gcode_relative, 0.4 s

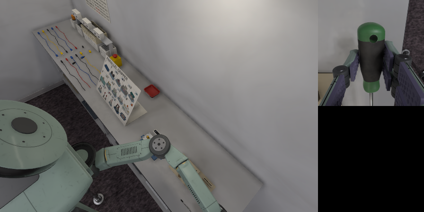R 436 -570 80, 0 0 -100, -99 11 0, 32. Base. Camera 232 -424 1094, 45 39 -81, 68 -73 3

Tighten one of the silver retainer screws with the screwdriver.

G91 G1 X40.7 Y21.6 Z21.6 A-1.5 B0.1 C10.2 S0.3
